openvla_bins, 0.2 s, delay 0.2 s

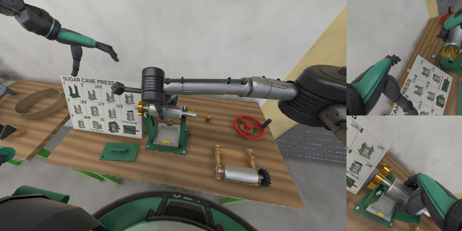R -39 -19 467, 3 64 77, 13 -76 63, 48, tips 14 15 125, 20 78 125, 4 78 126, -12 79 122, -28 76 109. L -289 -182 446, 1 64 77, -72 54 -44, 96, tips 15 32 111, 21 -125 111, 4 -126 112, -13 -126 109, -29 -120 89. Base. Head 10 48. Camera 575, -1 -64 -77

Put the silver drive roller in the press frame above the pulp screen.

128 129 130 128 128 128 88 128 128 128 128 128 128 128 128 128 128 128 128 128 128 128 128 128 128 128 128 128 255 128 128 128 128 128 128 128 128 128 128 128 128 128 128 128 128 128 128 128 128
